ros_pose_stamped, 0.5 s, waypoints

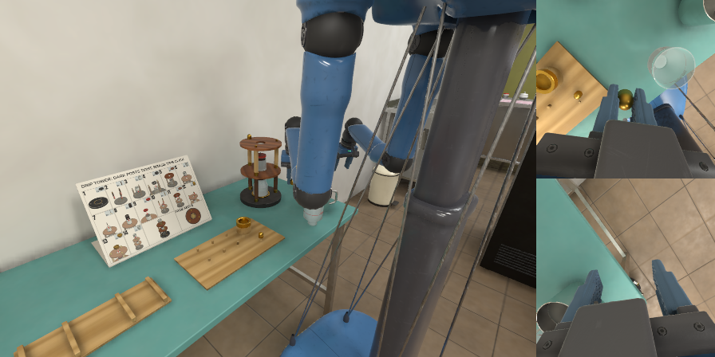R 447 -386 166, 25 -8 -97, -30 -95 0, 65. L 392 -9 215, 12 -11 -99, -70 -72 0, 20. Base. Camera -312 683 662, 71 -57 -41, -62 -78 1
right_pose: {position: {x: 0.4470, y: -0.3857, z: 0.1662}, orientation: {x: 0.980, y: -0.150, z: 0.130, w: 0.022}}
right_gripper: {position: 0.0648}
left_pose: {position: {x: 0.3924, y: -0.0090, z: 0.2153}, orientation: {x: 0.924, y: -0.374, z: 0.075, w: 0.030}}
left_gripper: {position: 0.0199}
base: {forward: 0.0000, left: 0.0000, turn_left: 0.000}

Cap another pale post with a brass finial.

left_pose: {position: {x: 0.5331, y: -0.1085, z: 0.3159}, orientation: {x: 0.940, y: -0.333, z: 0.075, w: 0.026}}
left_gripper: {position: 0.0000}
base: {forward: 0.0000, left: -0.0001, turn_left: 0.000}
